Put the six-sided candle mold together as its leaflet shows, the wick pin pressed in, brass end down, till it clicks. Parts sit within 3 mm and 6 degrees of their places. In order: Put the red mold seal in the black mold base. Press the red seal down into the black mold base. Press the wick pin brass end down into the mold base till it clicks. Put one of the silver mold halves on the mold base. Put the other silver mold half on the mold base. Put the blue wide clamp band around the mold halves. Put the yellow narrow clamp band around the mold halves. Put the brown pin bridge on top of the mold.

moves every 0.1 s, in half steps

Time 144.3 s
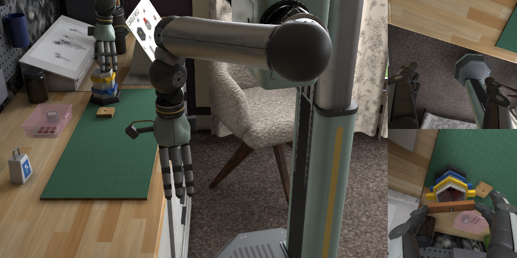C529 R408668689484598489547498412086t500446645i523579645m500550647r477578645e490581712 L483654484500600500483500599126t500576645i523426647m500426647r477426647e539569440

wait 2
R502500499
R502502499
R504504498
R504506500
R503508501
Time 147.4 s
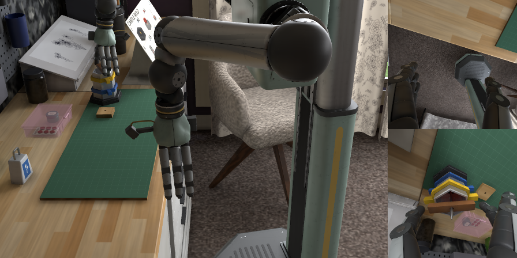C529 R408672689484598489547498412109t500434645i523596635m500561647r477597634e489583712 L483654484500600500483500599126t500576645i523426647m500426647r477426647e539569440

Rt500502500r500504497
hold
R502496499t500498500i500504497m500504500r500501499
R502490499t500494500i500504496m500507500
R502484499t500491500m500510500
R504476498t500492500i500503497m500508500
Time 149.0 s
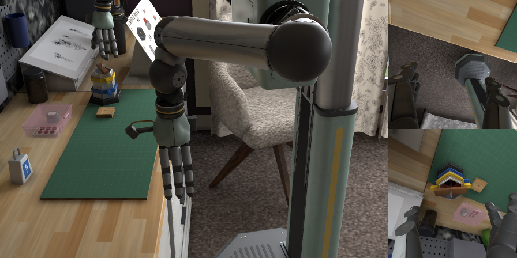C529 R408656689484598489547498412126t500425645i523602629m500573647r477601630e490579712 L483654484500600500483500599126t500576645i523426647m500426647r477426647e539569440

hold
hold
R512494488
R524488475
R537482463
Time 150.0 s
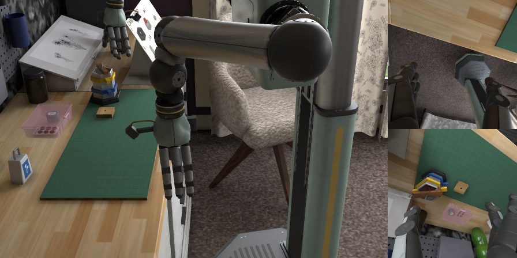C529 R423649672483598490546499411126t500425645i523602629m500573647r477601630e497580716 L483654484500600500483500599126t500576645i523426647m500426647r477426647e539569440

R551478444e506482500
R549478447e504482498
R542480455e500480496
R535484464e501482497
R527488471e502486499
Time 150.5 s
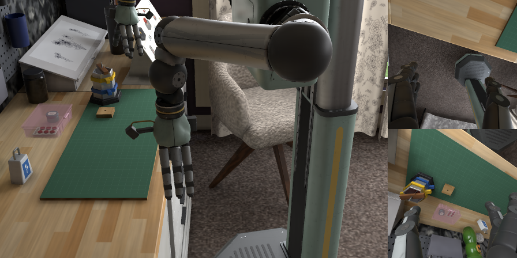C529 R434644659484598490546499411126t500425645i523602629m500573647r477601630e499575716 L483654484500600500483500599126t500576645i523426647m500426647r477426647e539569440

R519490479
R512494488
hold
hold
hold
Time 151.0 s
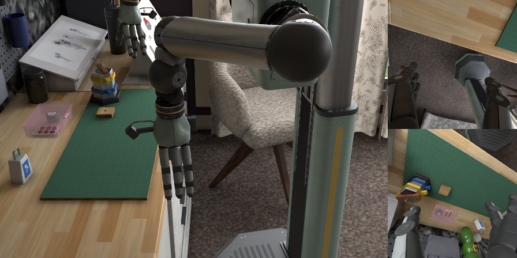C529 R437642656484598490547498411126t500425645i523602629m500573647r477601630e499574716 L483654484500600500483500599126t500576645i523426647m500426647r477426647e539569440

hold
hold
hold
hold
hold
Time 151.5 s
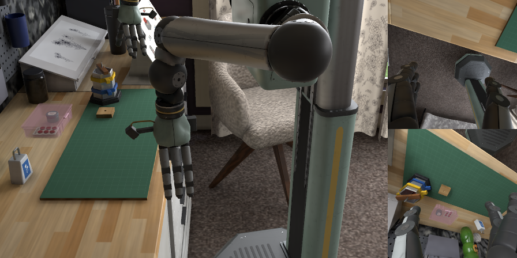C529 R437642656484598489547498412126t500425645i523602629m500573647r477601630e499574716 L483654484500600500483500599126t500576645i523426647m500426647r477426647e539569440

done
